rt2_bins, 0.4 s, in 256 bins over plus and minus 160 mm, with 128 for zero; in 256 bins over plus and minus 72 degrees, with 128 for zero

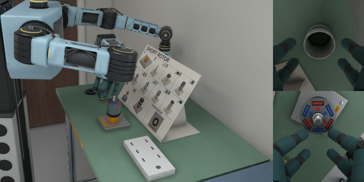R 299 7 124, 1 -2 -100, -66 -75 0, 28, tips 19 -22 131, 19 22 131, -19 22 131, -19 -21 131. L 592 363 79, 0 0 -100, 100 2 0, 66, tips 19 42 131, 19 -41 131, -19 -41 131, -19 41 131. Base. Camera 307 -1137 677, 9 90 -42, 100 -8 5

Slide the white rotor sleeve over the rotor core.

0 152 115 159 128 128 128 191 128 128 128 128 128 128 128 128 128 128 128 128 129 129 108 128 128 128 104 128 128 128 128 128 128 128 128 128 128 128 128 128 128 128
